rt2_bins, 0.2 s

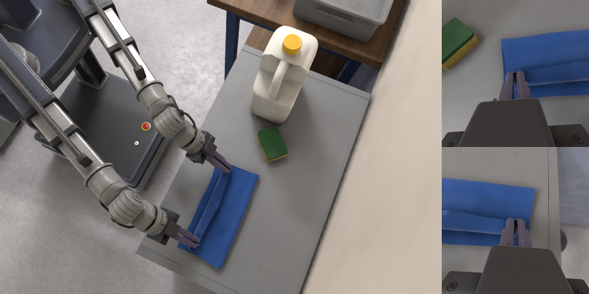R 731 -381 42, 65 1 -76, 2 -100 0, 4. L 724 -157 41, 65 1 -76, 1 -100 0, 4. Camera 823 -421 1042, -13 30 -95, 91 42 1

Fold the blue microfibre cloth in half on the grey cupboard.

0 128 128 128 128 128 128 140 128 128 128 128 127 128 140
